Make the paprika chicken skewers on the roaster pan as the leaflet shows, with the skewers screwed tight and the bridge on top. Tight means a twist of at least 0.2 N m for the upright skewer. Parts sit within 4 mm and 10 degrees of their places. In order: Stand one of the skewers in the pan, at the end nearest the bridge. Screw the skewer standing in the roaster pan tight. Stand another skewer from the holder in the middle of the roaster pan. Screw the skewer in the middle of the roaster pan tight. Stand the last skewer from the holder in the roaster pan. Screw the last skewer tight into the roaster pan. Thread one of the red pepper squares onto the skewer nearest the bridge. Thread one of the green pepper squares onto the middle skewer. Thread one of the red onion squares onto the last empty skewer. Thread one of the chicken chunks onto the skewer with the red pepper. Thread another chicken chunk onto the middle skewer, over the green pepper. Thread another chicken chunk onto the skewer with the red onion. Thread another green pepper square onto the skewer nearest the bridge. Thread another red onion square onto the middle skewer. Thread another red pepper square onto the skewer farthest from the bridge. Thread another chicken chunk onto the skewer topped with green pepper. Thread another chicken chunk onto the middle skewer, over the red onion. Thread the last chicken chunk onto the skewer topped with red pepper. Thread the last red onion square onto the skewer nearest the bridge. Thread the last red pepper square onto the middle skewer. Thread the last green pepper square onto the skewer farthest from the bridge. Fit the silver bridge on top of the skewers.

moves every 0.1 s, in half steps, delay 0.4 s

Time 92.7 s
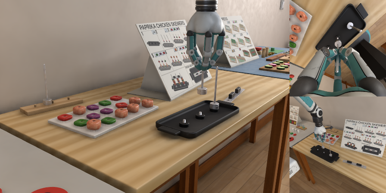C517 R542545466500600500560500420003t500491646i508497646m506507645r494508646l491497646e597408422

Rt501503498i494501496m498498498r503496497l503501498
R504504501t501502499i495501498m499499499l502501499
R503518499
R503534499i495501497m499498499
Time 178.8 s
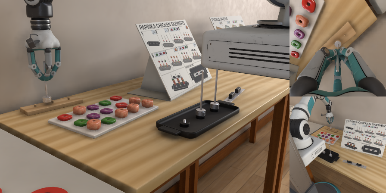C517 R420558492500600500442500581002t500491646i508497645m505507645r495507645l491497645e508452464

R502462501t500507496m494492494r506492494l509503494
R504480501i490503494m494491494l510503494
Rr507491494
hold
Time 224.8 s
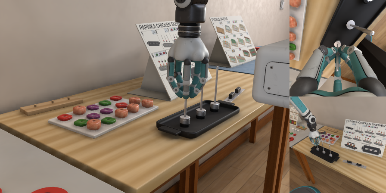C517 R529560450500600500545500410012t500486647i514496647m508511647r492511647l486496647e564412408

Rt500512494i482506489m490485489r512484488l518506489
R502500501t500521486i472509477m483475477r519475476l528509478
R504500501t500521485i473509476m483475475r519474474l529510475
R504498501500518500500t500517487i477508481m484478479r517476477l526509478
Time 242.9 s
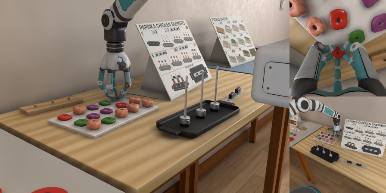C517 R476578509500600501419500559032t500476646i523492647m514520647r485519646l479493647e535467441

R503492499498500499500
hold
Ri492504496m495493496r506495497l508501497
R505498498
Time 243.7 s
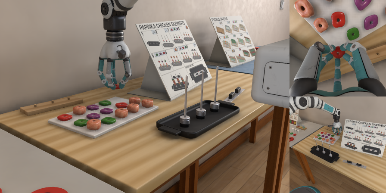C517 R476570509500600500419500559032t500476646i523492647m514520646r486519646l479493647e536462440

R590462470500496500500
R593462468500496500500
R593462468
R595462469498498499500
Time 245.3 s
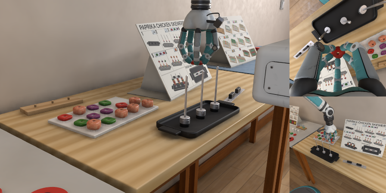C517 R544543486499600500415499553032t500476646i523492647m514519646r486519646l479493647e573413418

hold
hold
hold
hold
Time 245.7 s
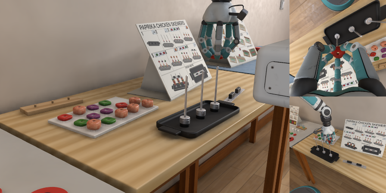C517 R556538482499600500414499552032t500476646i523492647m514519646r486519646l479493647e580408410

R503498499
hold
hold
hold
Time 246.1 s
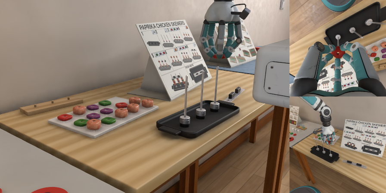C517 R557538482500600500414500552032t500476646i523492647m514519646r486519646l479493647e581408409

hold
R501498498500498500500
hold
Ri492505496m494492496l508501496
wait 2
R500514500
R498528499
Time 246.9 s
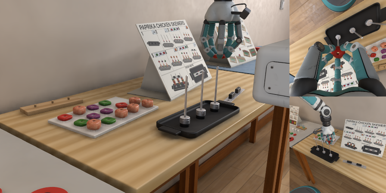C517 R557538482500600500414500551032t500476646i523492647m514519646r486519646l479493647e581408409

R498530499
R500524500
R501526498
R501532498
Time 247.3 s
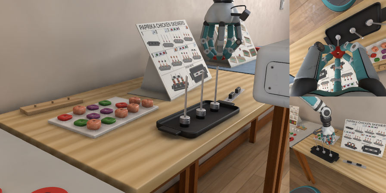C517 R557541482500600500414500551032t500476646i524492647m514520646r486519646l479493646e580409411

R501554498
R503576499
R502586501
R500582500
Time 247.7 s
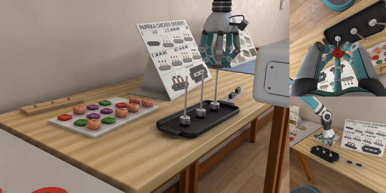C517 R557546482500600500414500551032t500476646i524492647m514520646r486519646l479493646e579410414

R501562498
R501538496t500503499i493503497m496494497r504497498l506501498
R503516497t500501499i498501499m499498499r501499499l502500499
Rt500499500i501500500m500501500r500501500l499500500
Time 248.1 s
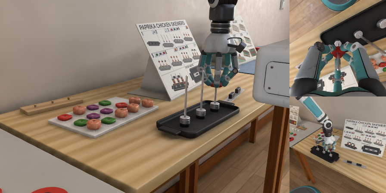C517 R557563482500600500414500551032t500476646i523493646m514520646r486519646l479493646e576417424

Rm500501500
Rt500499500i501500500m500501500r500501500l499500500
Rt500499500i501500500m501501500r500501500l499499500
Rt500497500i503499500m502502500r498503500l497499500
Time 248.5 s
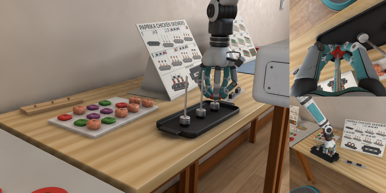C517 R557570482500600500414500551033t500476646i524492647m514520647r485520646l478493647e574422430

Rt500495500i505498500m503504500r497504500l493497500
Rt500495500i504499500m503504500r497504500
hold
hold
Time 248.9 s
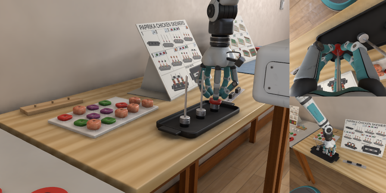C517 R557570482500600500414500551036t500474646i525492647m515521647r485521647l477493647e574422430

hold
hold
hold
R501482498
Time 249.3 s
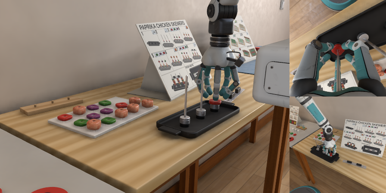C517 R557570482500600500414500551046t500469646i530491647m518525647r482525647l470490647e574422430

R501460498
R501430498
R501406498
R500392500
R492398499
R456438503498496499500
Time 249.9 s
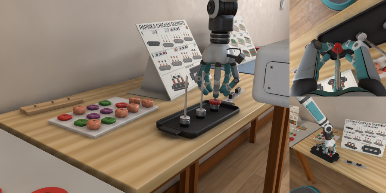C517 R557567482500600500414500551047t500469646i530491647m518526647r482525647l470490647e575419427

R419482506498492499500
R398514511500492500500
R394528510500490500500
R396532510499490502500
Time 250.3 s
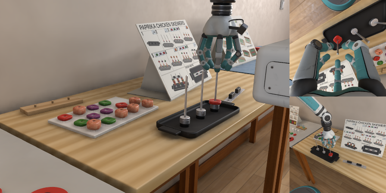C517 R556545482500600501414499551047t500469646i530491647m518526647r482525647l470490647e579410414

R396532510499490502500
R398534511501490503500
R400536512501490503500
R399536514501490503500
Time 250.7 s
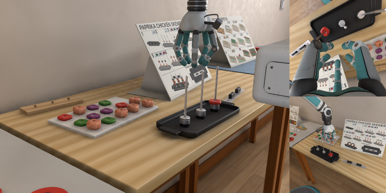C517 R536546484501600500411501546047t500469646i530491647m518526647r482525647l470490647e570414417

R398536515499488502500
R400536516499484502500
R399536518502480501500
R399534518502478501500
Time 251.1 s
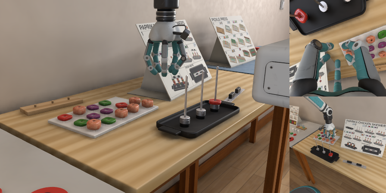C517 R511554487500600500408500538047t500469646i530491647m518526647r482525647l470490647e554426426

R402534517501478503500
R413530517501478503500
R427524513501480503500
R449514511501486503500
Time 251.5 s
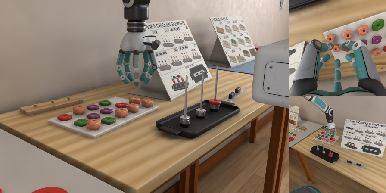C517 R488563491501600500403501526047t500469646i530491647m518526647r482525647l470490647e541441431

R470508506501492503500
R489502502
hold
R502498501500500500500
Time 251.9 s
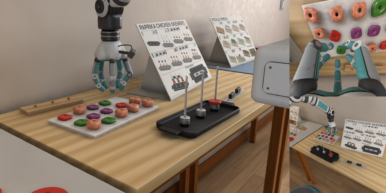C517 R472568494501600500401501512047t500469646i530491647m518526647r482525647l470490647e534452433

hold
hold
hold
R504508500t500501500i499500500m499499500r501499500l502501500
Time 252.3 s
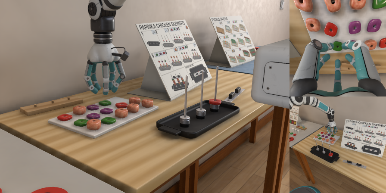C517 R467570495500600500400500509047t500469646i530491647m518526647r482525647l470490647e532456433

R504522500t500503499i495501498m497496498r503496498l505502498
R504536500t500501500i499500500m499499500r501499500l502501500
R502542501
R502536501
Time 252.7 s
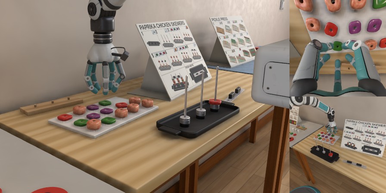C517 R467570495500600500400500509047t500469646i530491647m518526647r482525647l470490647e532457433

R503524499l499500500
R503510499
hold
Rt500501500i498501500m499498500r501499500l502500500
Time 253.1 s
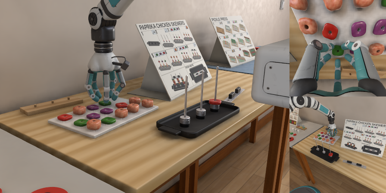C517 R468578495500600500400500509043t500470646i528491647m517524647r483524646l472491647e531461434

Rt500505500i495502500m497496500r503496500l505501500
hold
Rt500505500i495502500m497496500r503496500l505502500
Rt500499500i495502500m500499500r500499500l505502500
Rt500499500i499500500l505502500
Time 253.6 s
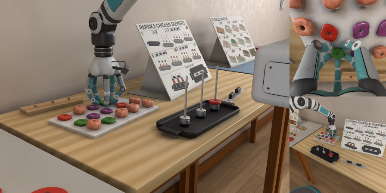C517 R468580495500600500400500509043t500470646i528491647m517524647r483524647l472491646e530463435

Rt500503498i496501498m497496498r503496498l503501498
Rt500507498i492503496m494492496r506492496l507503496
Rt500507498i491503496
Rt500505499i493502497m496494497r504494497l506502497
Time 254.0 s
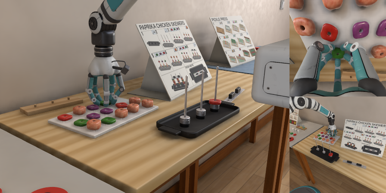C517 R468580495500600500400500509037t500473647i524492647m515521647r484521647l477492647e530463435

Rt500505498i493503497m495493497r505493497l507502497
hold
hold
Ri492503496m495493496
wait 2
R503492499
R502482501
R502468501
R504458500
R503456499
R503462499
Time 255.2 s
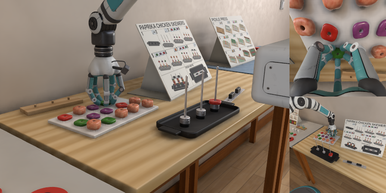C517 R468580495500600500400500509033t500475646i522493646m514520646r485520647l478492646e530463435

R503478499
hold
hold
R517492496
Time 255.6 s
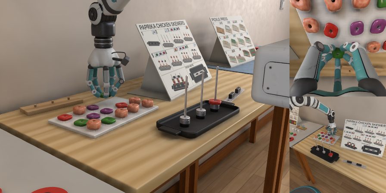C517 R468572495500600500400500509033t500475646i522493646m514520646r485520647l478492647e532458434

R535484487500498500500t500505498i493502497m496493497r505493496l507504497
R562472478500496500500
R582464469500496500500
R594458465500496500500
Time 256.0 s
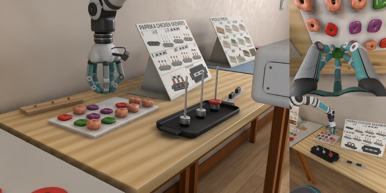C517 R468570495500600500400500509033t500475646i522493646m514520646r485520647l478492647e532457433

R598458462500494500500
R599458462498494499500
R599458464498494499500
R599458464
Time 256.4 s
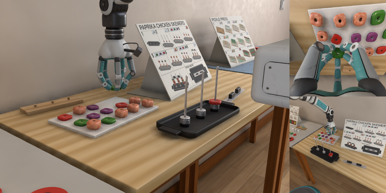C517 R479565491500600500400500506033t500475646i522492646m515520647r486520647l478493647e538444430

R598458462499496497500i494504497r504493496l507502496
R598458462499494497500
R597458464501494498500
R599458464500494500500
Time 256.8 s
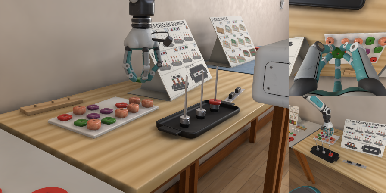C517 R500556483499600500400499502033t500475646i522492646m515520647r486520646l478493647e551427424

R596460465498494499500
R587464468499496497500
R573468472499496497500
R550478480
